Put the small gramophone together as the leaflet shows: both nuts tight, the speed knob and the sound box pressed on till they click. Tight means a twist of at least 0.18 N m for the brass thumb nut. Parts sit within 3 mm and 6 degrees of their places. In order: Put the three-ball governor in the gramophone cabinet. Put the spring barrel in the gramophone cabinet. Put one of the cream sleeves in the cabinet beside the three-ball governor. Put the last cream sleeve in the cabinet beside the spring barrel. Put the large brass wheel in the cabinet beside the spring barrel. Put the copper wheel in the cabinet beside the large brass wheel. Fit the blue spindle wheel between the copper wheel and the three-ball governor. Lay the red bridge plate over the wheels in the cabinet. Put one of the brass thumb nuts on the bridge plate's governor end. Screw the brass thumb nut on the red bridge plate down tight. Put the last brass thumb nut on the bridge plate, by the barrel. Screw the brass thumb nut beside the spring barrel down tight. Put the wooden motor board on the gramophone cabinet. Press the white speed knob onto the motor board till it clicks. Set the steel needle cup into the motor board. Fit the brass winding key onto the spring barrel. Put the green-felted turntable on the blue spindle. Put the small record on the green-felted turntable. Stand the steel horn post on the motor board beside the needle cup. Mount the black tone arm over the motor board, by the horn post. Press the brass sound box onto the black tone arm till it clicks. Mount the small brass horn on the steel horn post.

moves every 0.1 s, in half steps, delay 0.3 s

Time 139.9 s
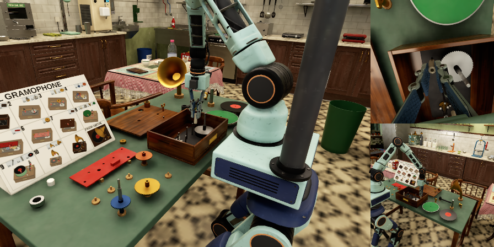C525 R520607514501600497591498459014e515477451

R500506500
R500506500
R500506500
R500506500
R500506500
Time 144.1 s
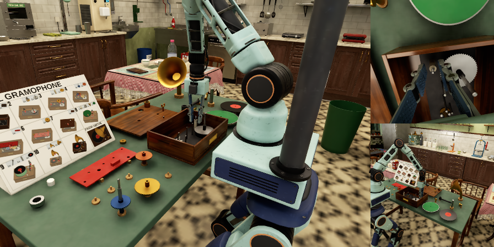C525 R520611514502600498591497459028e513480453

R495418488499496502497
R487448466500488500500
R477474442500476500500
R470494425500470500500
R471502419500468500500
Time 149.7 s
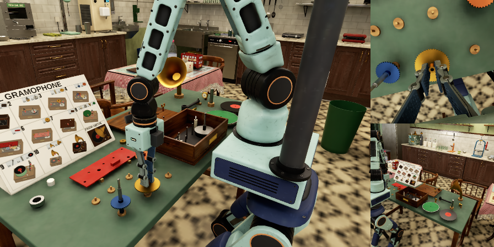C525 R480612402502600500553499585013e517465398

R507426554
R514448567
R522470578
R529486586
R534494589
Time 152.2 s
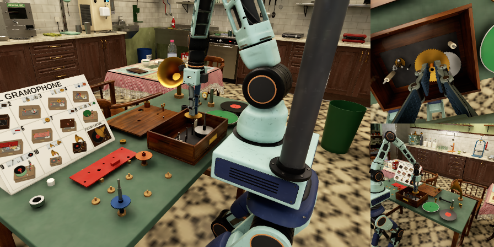C525 R517597497502600500553499585013e527464438

hold
R500500500
R497502501
R497504501
R500504500
hold
R501502498
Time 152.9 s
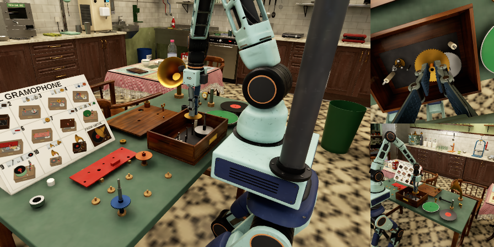C525 R516598497502600500553499585013e527464438

R500502500
R500504500
hold
R500502500
R499502502
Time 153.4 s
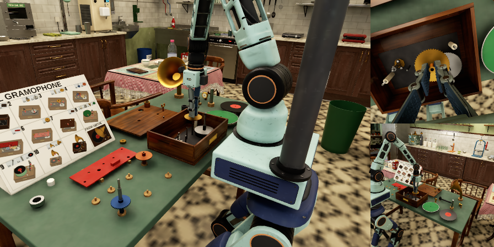C525 R516599497502600500553499585013e527465439

R499502502
R500502500
R499504497
R499508497
R499510497
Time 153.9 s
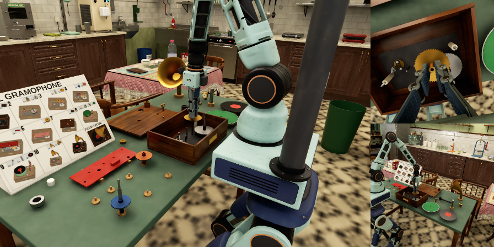C525 R516599497502600500553499585013e526465439

R501510498
R501510498
R501510498
R501510498
R501510498
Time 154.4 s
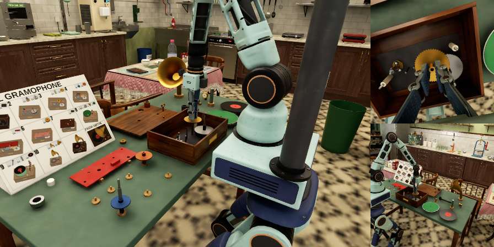C525 R516602497502600500553499585013e525466440

R500510500
R500510500
R500510500
R500508500
R500508500
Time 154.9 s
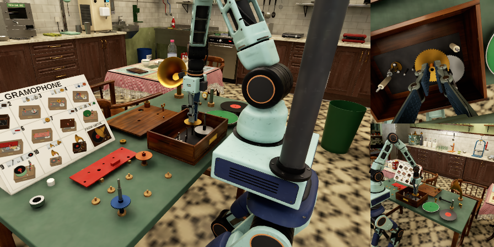C525 R516605497502600500553499585013e524467442

R500508500
R501510498
R501510498
R500510500
R500510500
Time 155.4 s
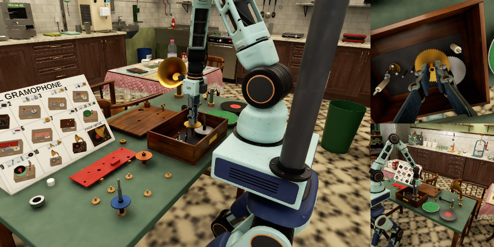C525 R516608497502600500553499585013e523469444

R500510500
R500508500
R500510500
R500508500
R500506500
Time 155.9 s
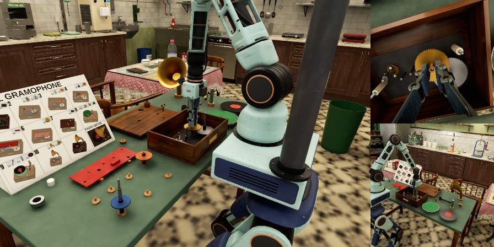C525 R516611497502600500553499585013e522470446

R500504500
R500504500
hold
R500502500
R500502500
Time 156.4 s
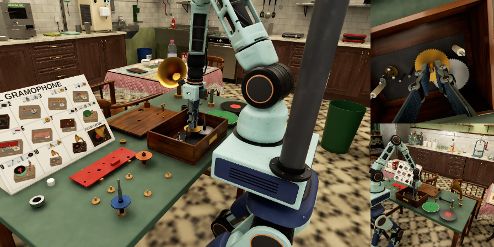C525 R516613497502600500553499585013e521471448

R500502500
R500502500
hold
R500502500
hold
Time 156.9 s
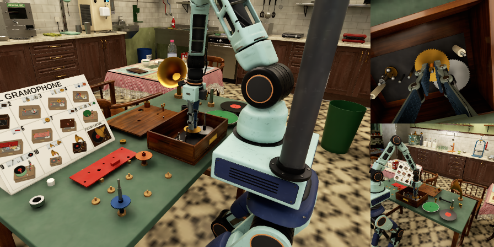C525 R516614497502600500553499585013e521472448

R500502500
R500504500
hold
R500500500
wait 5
R500500500500500500515
hold
hold
hold
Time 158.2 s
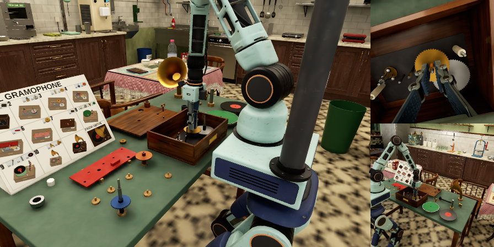C525 R516614497502600500553499585013e521472449

hold
hold
R500478500
R500454500
R500432500500500500505
R496422498
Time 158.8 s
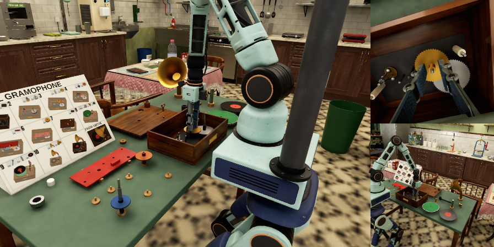C525 R516614497502600500553499585029e521472449

R484430483
R472452463498500499497
R458478443
R447494433
R441500428
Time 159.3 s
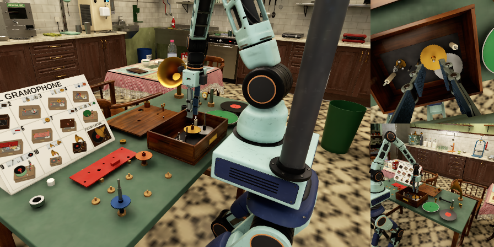C525 R515596496501600500553499585034e528464437

R438500429500500500500
R441500428
R440498429
R441498432e489500465
R442500430
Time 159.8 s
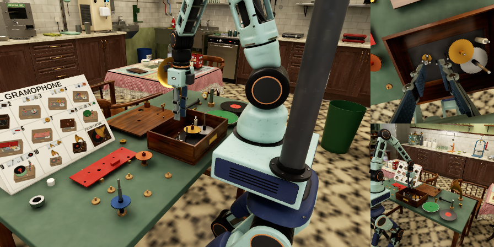C525 R501594478502600500553499585030e529460425

R441502428
R440500429
R441504432
R446512435
R460532451
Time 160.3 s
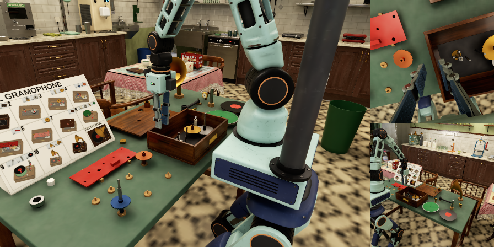C525 R484593459502600500553499585030e527460416

R475552471
R489574487
R497584496
R502566501
R502540501
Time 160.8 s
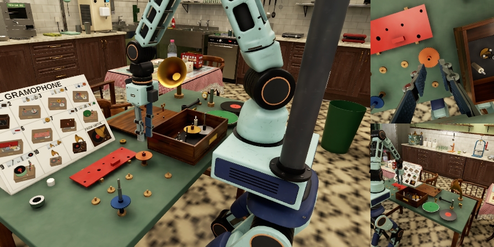C525 R472600444502600500553499585030e518464411

R500516500
R500504500
hold
hold
R496502498500500500493
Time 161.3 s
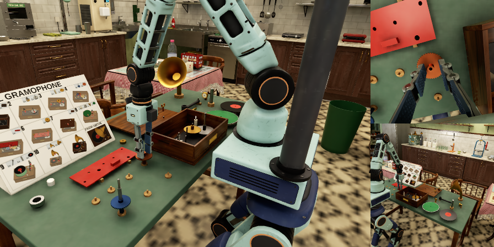C525 R471615443502600500553499585030e507471415

R496500495
R496500495500500500493
R498500499
hold
hold
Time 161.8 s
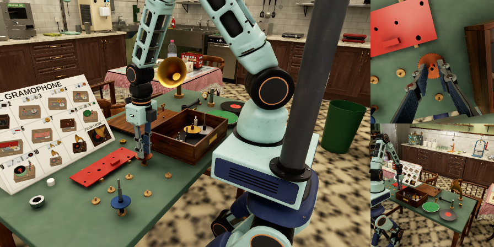C525 R471615443502600500553499585022e507471415

R500500500500500500490
R500500500500500500478
hold
hold
hold
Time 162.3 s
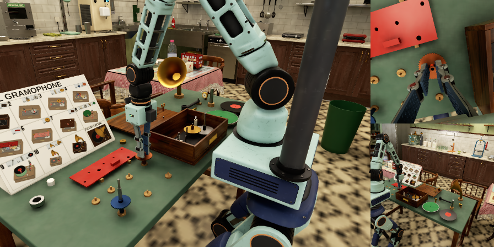C525 R471615443502600500553499585014e507471414

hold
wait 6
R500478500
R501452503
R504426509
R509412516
